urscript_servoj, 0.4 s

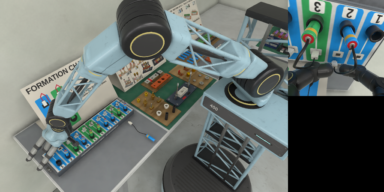R joints 20 55 -19 94 12 16 -54, 691 -485 59, 14 -32 -94, 96 26 5, 10, tips 0 -17 157, 30 122 159, 0 16 160, -30 124 157. Torso joints 580. Base. Camera 779 184 915, -48 -52 -70, -74 67 1
servoj([0.3577, 0.9648, -0.3297, 1.6343, 0.2031, 0.2838, -0.9499])
rq_move(238)
set_thumb([0.000, -0.017, 0.157])
set_index([0.030, 0.122, 0.159])
set_middle([0.000, 0.016, 0.160])
set_ring([-0.030, 0.124, 0.157])
set_torso([0.580])
set_base([0.000, 0.000, 0.0000])

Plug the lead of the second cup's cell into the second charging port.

servoj([0.3596, 0.9639, -0.3280, 1.6352, 0.2024, 0.2849, -0.9511])
rq_move(222)
set_thumb([0.000, -0.024, 0.160])
set_index([0.030, 0.126, 0.156])
set_middle([0.000, 0.019, 0.160])
set_ring([-0.030, 0.125, 0.157])
